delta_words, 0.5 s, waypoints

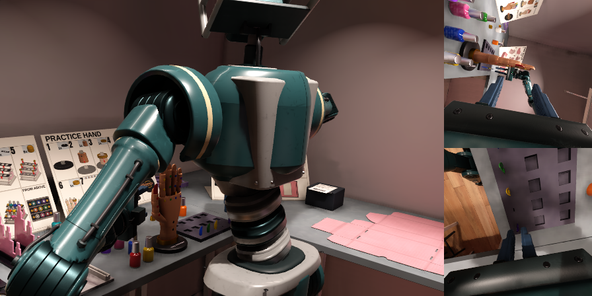R 61 466 1406, 0 100 0, -81 0 59, 14. L -172 344 1045, 26 0 97, 0 -100 0, 56. Base. Camera 527, 1 18 98, 100 -7 0

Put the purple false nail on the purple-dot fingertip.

R left 1 down 7 near 1 close 2 L right 0
